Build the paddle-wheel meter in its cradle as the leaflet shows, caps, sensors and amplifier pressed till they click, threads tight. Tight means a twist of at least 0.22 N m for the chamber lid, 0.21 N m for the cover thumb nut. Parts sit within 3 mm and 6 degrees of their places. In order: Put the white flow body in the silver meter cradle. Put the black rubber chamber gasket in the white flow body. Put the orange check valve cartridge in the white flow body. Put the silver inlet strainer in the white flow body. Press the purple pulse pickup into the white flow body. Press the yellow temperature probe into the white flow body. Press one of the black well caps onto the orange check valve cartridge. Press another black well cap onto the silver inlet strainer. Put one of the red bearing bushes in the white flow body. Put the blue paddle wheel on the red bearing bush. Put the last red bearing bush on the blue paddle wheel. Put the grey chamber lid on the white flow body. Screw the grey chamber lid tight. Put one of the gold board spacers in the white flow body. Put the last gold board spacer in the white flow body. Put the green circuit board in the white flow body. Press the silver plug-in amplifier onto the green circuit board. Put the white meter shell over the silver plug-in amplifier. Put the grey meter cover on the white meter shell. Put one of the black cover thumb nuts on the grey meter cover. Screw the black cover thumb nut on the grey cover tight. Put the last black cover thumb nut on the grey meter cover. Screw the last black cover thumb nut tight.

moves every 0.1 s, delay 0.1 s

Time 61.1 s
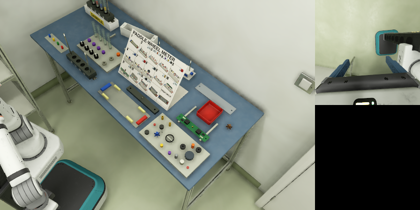C556 R404772319500600501412500547110e355683391

hold
B501500497
B503500490
B507500477
B511500462
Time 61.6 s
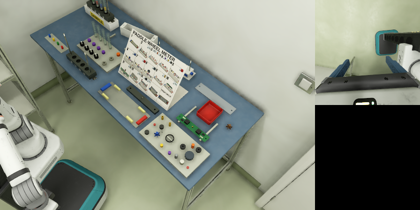C556 R404772319500600501412500548110e355683392

R500500500 B514500449
B517500436
R499500499 B520500422
B522501409
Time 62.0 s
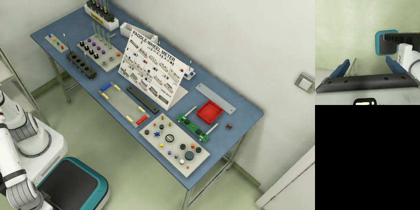C556 R400772317500600501417500556110e358683394

R499500500 B524501398
B526501385
R500500500500501500500 B527502374
B527502365
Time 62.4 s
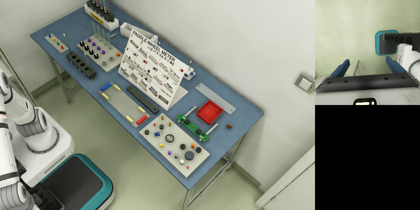C556 R392772315500600501428500569110e364683398

B527502359
B527502357
B527502360
R500500500 B524504366
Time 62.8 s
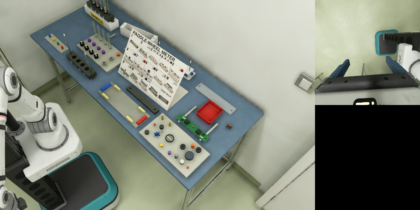C556 R379772313500600501446500584110e370683400

B523504369
B521504375
R503501499 B517507390
B513508403
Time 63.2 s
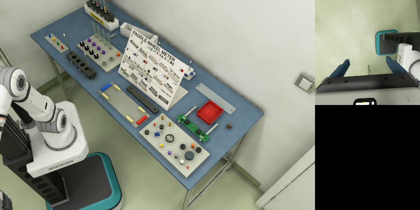C556 R366772314500600501465500594110e376683401

B511507418
R503500498 B507508435
R500500500 B502510453
R499499501500499500500 B501509472
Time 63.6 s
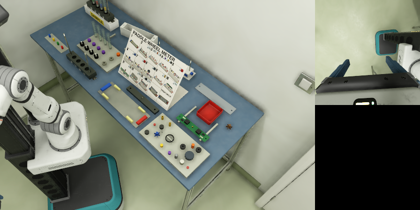C556 R356772316500600500478500597110e378683400

B504509493
R503500499 B509510514
B514510534
R502500500 B518510552
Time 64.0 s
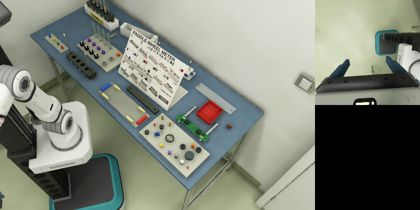C556 R361772316500600501476500597110e381683401

B523509564
B525508572
R501500501 B527506578
B527505584
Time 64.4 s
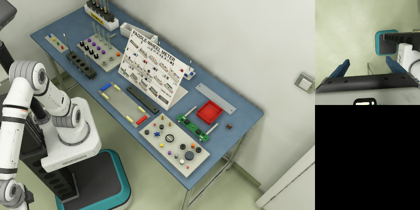C556 R388772321500600501460500592110e392683407

B527505590
B525504588
B522501580
B520502574
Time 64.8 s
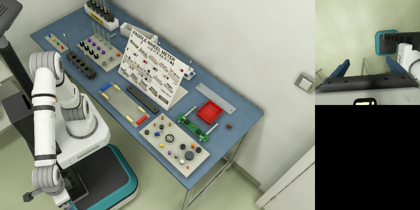C556 R419772331500600500442500581110e405683417

B517502561
B511499546
B506500531
R499500499
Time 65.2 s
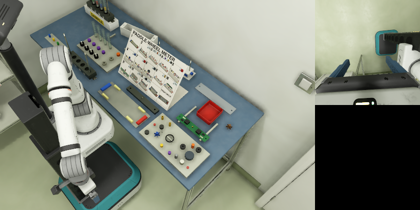C556 R436773339500600501432499573110e413683424

hold
R499500498
hold
hold
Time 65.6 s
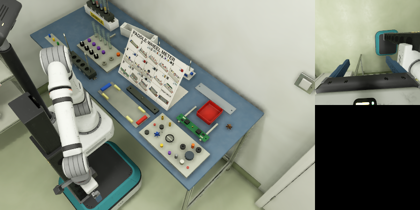C556 R437772340500600501431499572110e413683424

R500500501
hold
hold
hold
R503500508500501500500 B500500500
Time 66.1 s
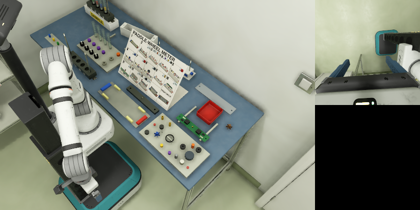C556 R437772340500600501431500572110e413683424

R507499517500503500500
R513498532500506500500
R518499543500508500472
R521499550500510500500
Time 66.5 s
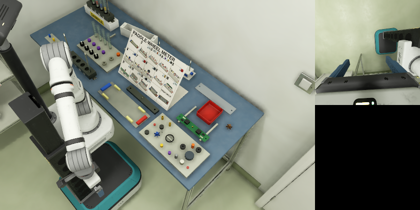C556 R440772347500600501434500575110e412682430

R522498553500510500500
R522498553501510500500
R522498553501510499500
R522498553501510499500
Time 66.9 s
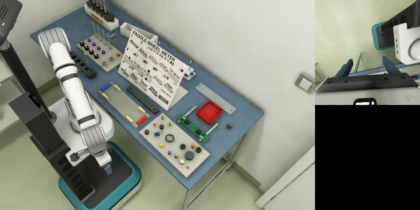C556 R449772368500600500445500584084e407681445

R522498554500510500500
R523499554501510500500
R523499553501510499500
R522498553501510499500
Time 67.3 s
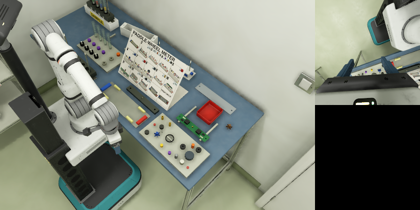C556 R457771390500600500458500591082e398682455

R522498553501510500500
R523498553501510500500
R523499553501510499500
R522498554501510499500
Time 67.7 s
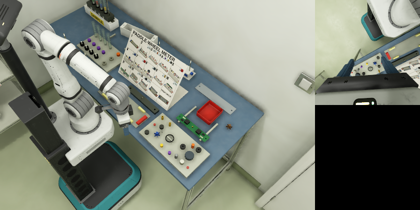C556 R466770412499600499471500596082e389683455

R522498554501510499500
R523498554501510500500
R524498554502510500500
R523499554502510500500
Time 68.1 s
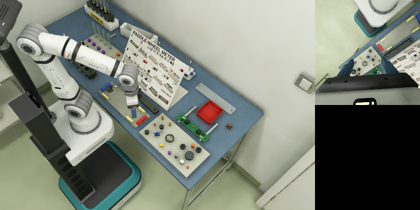C556 R475770434500600499485501599082e387683449

R523499554501510499500
R523499554501510499500
R523498554501510500500
R523498554501511500500
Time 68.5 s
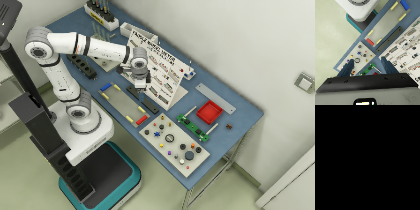C556 R484769456500600499500501600082e396682444

R523498554501511500500
R523498554501510500500
R523499554501510500500
R523499554501510500500
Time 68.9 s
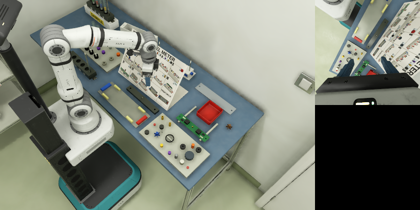C556 R493768477500600499515501599082e410681446

R523499554501510500500
R523499553501510499500
R523499554501510499500
R522498554501510500500
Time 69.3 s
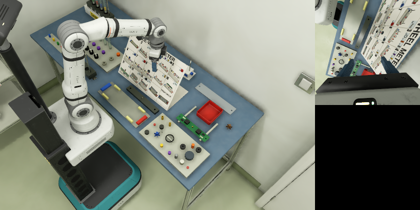C556 R501768499500600499529501596082e424683455

R523499554501510500500
R523499553501510500500
R522499553501510500500
R522499553501510500500
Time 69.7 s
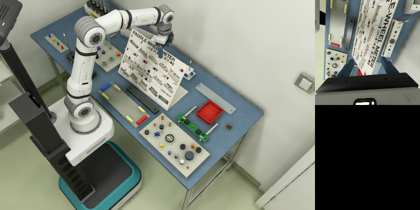C556 R510767521500600500542500591082e438688467

R522500553500510500500
R522501553500510499500
R521504552501510499500
R520514548501509500500
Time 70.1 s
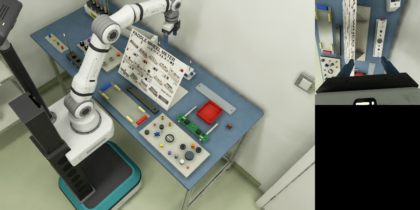C556 R519767543500600499555501584082e450699483

R518527542501508500500
R513542531500505500500
R507549518500503499500
R503548508
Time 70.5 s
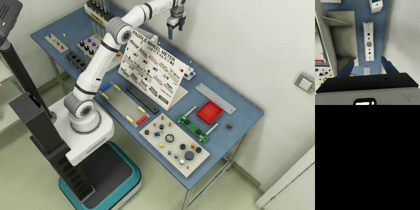C556 R526777561499600499564501577082e460713496

R501542502501501500500
R500530500501500500500
R500519499
R500509499
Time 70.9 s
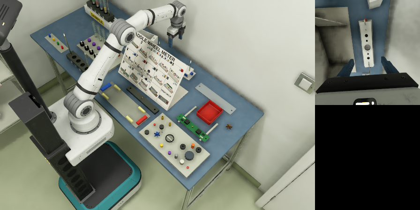C556 R527795563500600500565501576082e463717499

R500505499
hold
hold
hold
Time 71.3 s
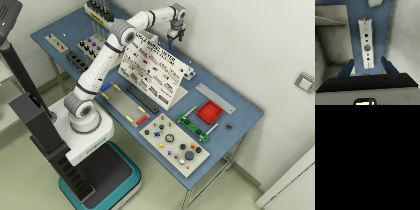C556 R527798563500600500565500576082e463717499

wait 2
R500507500
R500516500
R500530500
R499539500
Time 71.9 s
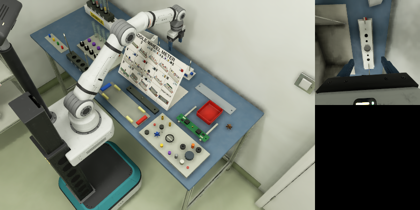C556 R527801563500600500565500576082e463718500

R499544500
R499544501
R499545500
R499544500
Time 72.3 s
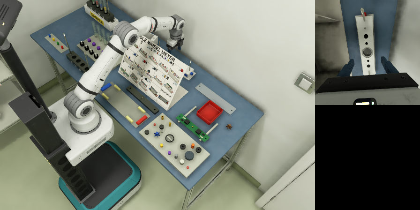C556 R527818563500600500565500576082e466723502

R500538500
R500530500
R500519500
R500510499
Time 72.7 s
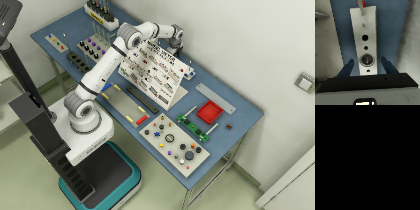C556 R527834563500600500565500576082e469730505

R500503500
hold
R500500500500501500464
hold
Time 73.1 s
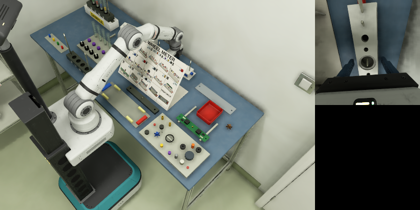C556 R527836563500600500565500576082e470731506

R500500499500500500500
hold
hold
hold
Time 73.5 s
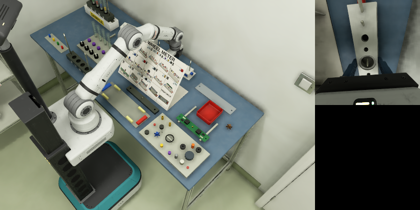C556 R527837563500600500565500576058e470731506

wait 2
R500493500
R500484500
R500468501
R499454500
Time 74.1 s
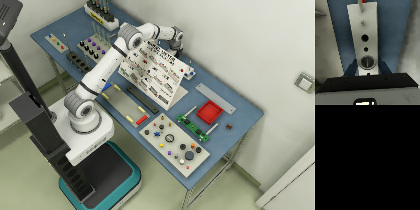C556 R527835563500600500565500576058e469730506

R499442500
R499438499
R500437499
R500439499
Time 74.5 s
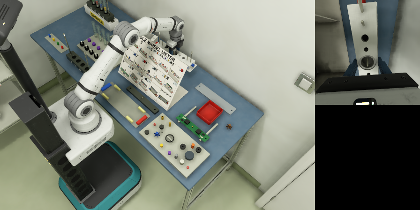C556 R527814563500600500565500576058e465722502

R500439500
R499439499500499500500
R497440498500497500500
R495442495500495500500
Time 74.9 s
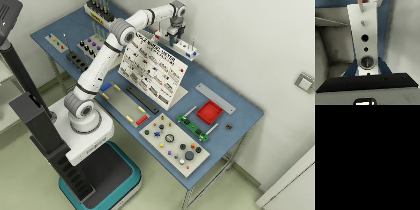C556 R527790563500600500565500576058e462716498

R490449490500490500500
R485459485500484500500
R482469483500481500500
R482477483500481500500
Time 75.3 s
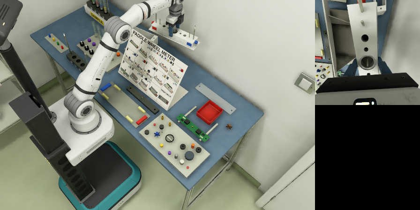C556 R523770559500600500553500585058e457709494

R482483483500481500500
R482486483500481500500
R482487482500481500500
R483489483500481500500
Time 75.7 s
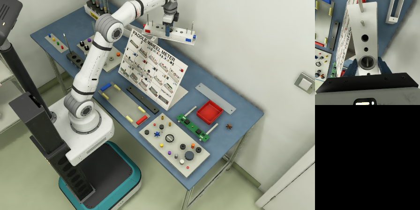C556 R516763552500600500527500596058e450701487

R483491483500481500500
R482492483500481500500
R482493483500481500500
R482494483500481500500
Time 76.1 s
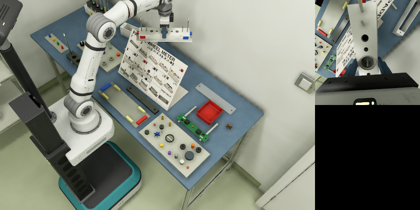C556 R509761545500600500499500600058e443694480

R482495482499481500500
R482496482499481500500
R482496483500482500500
R482497483500482500500
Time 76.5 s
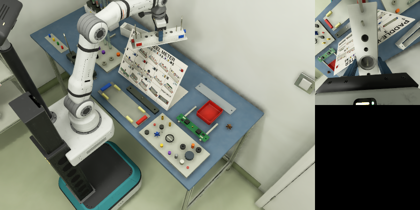C556 R502760538500600500471500596058e436689473

R483497483500481500500
R483498483500481500500
R482499483500481500500
R482499482499481500500
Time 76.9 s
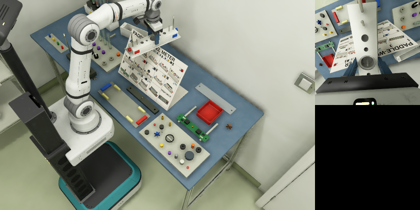C556 R495760531500600500446500584058e429686467

R482499482499481500500
R483500483500481501500
R483501483500481501500
R482501483500481500500
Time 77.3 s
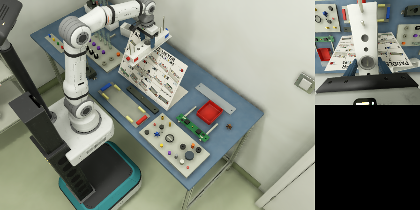C556 R487761524500600500424500565058e422683460

R482502483500481500500
R482502483500481500500
R483502483499481500500
R482502483499481500500
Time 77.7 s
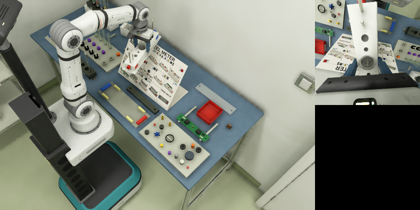C556 R480763517500600500409500541058e416682454

R482503483500481500500
R482504483500482500500
R483504483500482500500
R483505483500481500500
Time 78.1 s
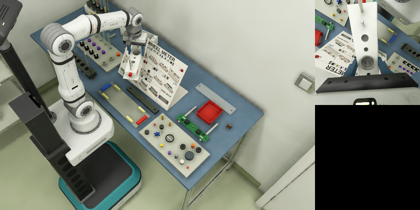C556 R473765510500600500401500515058e409681447

R483505483500481500500
R482506483499481500500
R482506483499481500500
R482507483500481500500
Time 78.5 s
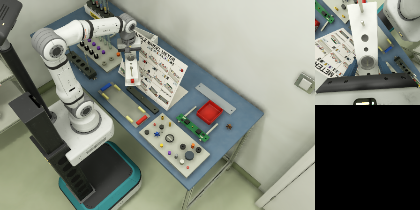C556 R466768503500600500401500486058e403681441

R483508482500481500500
R483509483500481500500
R483511483500481500500
R483512483500481500500
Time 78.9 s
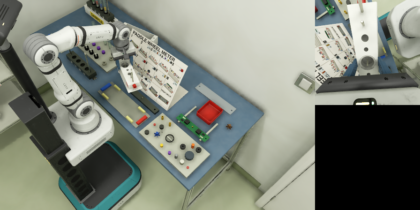C556 R459773496500600500409500459058e396682435

R483515483499482500500
R484518485499483500500
R488518489500487500500
R493515493500493500500
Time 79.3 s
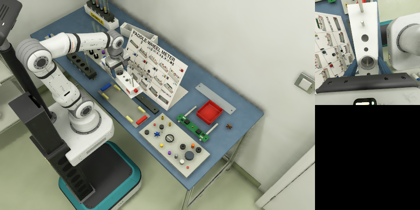C556 R452780489500600500423500436058e391683430

R497508497500497500500
hold
hold
hold
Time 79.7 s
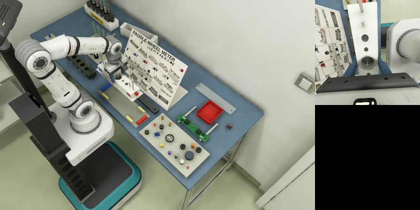C556 R450785487500600500428500431058e391684430

hold
hold
R500501499e499503499
R500506499e499509499
R500513500e499516499
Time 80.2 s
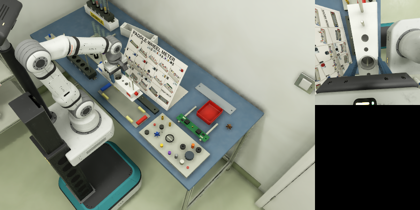C556 R450785487500600500428500431058e391684430

R500518501e500521500
R500523500e501522501
R500524500e501521501
R500522500e500521500
